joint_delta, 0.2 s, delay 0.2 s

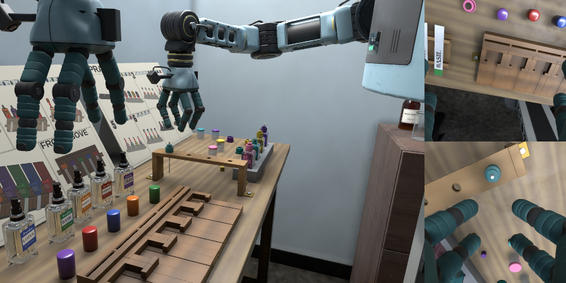R joints 76 30 -78 86 -102 95 -91, 515 -115 138, -1 0 -100, 83 -56 -1, 28, tips 19 -22 131, 19 22 130, -19 22 131, -19 -22 131. L joints 89 50 -81 83 -92 98 -56, 539 285 219, 0 0 -100, 0 -100 0, 112, tips 19 66 131, 19 -66 131, -19 -66 131, -19 66 131. Torso joints 691. Base. Camera 349 613 301, 11 -96 -27, -99 -13 4

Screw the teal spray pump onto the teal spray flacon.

R498462474446491465272501t500500500i500500500m500499500r500501500 L500500500500500500500500 B500500500
